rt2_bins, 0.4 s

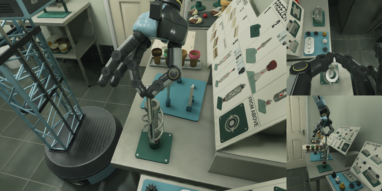R 605 -383 317, -21 -65 -73, -97 23 7, 0, tips 0 -11 174, 30 95 177, 0 6 177, -30 95 176. Camera 655 -671 588, -15 69 -71, 99 13 -8

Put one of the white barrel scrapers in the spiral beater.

0 128 128 122 128 128 128 255 128 128 128 128 128 128 128 128 128 128 128 128
